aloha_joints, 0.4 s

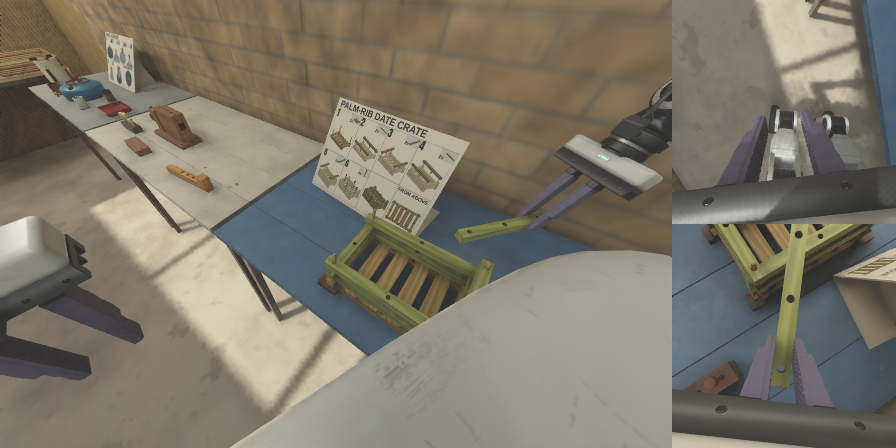R joints 50 120 -69 93 -48 80 -106, 229 -564 973, 11 39 -92, 96 -27 0, 21. L joints 108 49 -86 128 -70 96 -84, 327 169 1038, 0 0 -100, 26 -97 0, 42. Torso joints 364. Base. Camera 139 -38 1331, 58 -32 -75, -48 -88 0
[1.884, 0.848, -1.505, 2.227, -1.222, 1.674, -1.473, 0.33, 0.872, 2.095, -1.208, 1.622, -0.834, 1.397, -1.843, 0.16, 0.364, 0.000, 0.000, 0.000]

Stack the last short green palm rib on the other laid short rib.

[1.883, 0.849, -1.504, 2.227, -1.222, 1.674, -1.474, 0.33, 0.839, 2.001, -1.059, 1.759, -0.908, 1.458, -1.837, 0.09, 0.364, 0.000, 0.000, -0.001]
